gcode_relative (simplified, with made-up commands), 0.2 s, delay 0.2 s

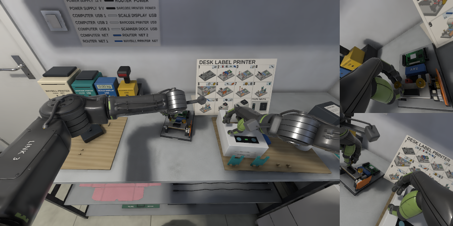R 462 -230 971, 23 26 -94, 96 8 26, 29, tips 15 25 125, 23 69 125, 6 69 125, -10 40 66, -22 39 59. L 561 -11 911, 2 1 -100, -98 -21 -3, 13, tips 17 -34 124, 23 -61 125, 6 -63 125, -10 -40 66, -22 -39 59. Base. Head 0 43. Camera 105 -3 1382, 72 0 -69, 0 -100 0

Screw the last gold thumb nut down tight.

T2 G91 G1 X-0.5 Y1.1 Z-0.4 A0.0 B0.1 C-18.6 S0.0
T2 M100 (middle) 0.0 1.0 -0.5
T2 M100 (ring) 0.0 0.0 -1.7
T2 M100 (little) 0.2 -0.2 -1.4
